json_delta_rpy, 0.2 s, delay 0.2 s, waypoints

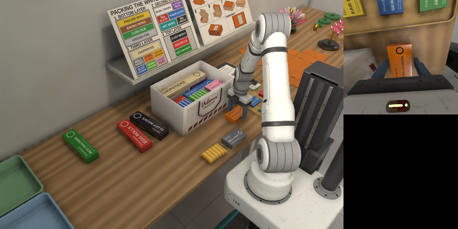R -257 -368 29, 0 1 -100, 3 100 1, 72. Base. Camera 741 243 986, -51 -56 -65, -73 68 0

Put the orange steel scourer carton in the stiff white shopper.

{"arm": {"position": {"x": -0.2, "y": 0.7, "z": -4.3}, "rotation": {"roll": -0.1, "pitch": 0.1, "yaw": 0.0}, "grip": 0.48}, "base": {"forward": 0.6, "left": 0.0, "turn_left": 0.0}}
